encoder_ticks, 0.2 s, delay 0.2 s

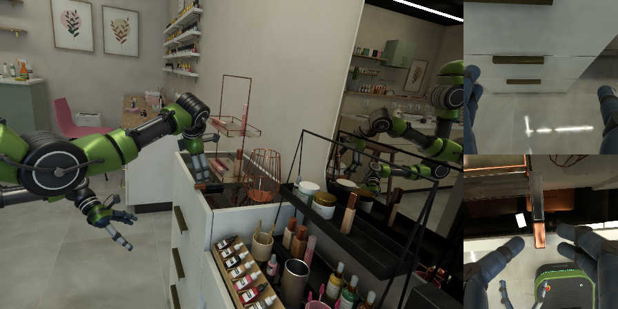R joints -28 53 57 27 -81 115, 715 155 906, 24 -4 -97, 1 -100 4, 36, tips 0 -27 145, 12 26 147, -12 26 146. L joints 19 -17 105 58 -73 37, 502 227 674, 76 -5 -65, -8 -100 -2, 126, tips 0 75 145, 12 -74 147, -12 -74 147. Torso joints 495. Camera 503 -580 1231, 38 88 -30, 93 -36 11
1725,2656,2693,2359,1128,3357,36,0,-27,145,12,26,147,-12,26,146,2260,1860,3246,2710,1220,2467,126,0,75,145,12,-74,147,-12,-74,147,495

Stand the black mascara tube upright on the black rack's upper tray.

1731,2658,2674,2378,1154,3369,36,0,-27,145,12,26,146,-12,26,146,2260,1860,3246,2710,1220,2467,126,0,75,145,12,-74,147,-12,-74,147,495
